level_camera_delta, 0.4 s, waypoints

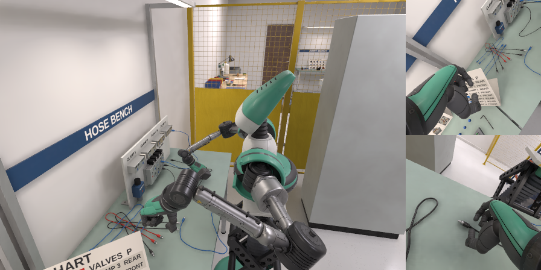R -12 860 1278, 6 98 20, 95 1 -31, 11, tips 17 28 107, 17 65 108, 6 44 75, -10 40 66, -22 39 59. L -117 507 500, 0 100 0, 81 0 -59, 10, tips 17 -29 107, 18 -65 108, 6 -44 74, -10 -40 66, -21 -39 60. Base. Camera 886, 0 40 92, 100 1 0

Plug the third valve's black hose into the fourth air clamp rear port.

R511524512499505500501t500500500i500501500m500500500r500500500l500500500 L500500500500500500499t500500499i500500500m500500500r499500500l500499500 B500500500
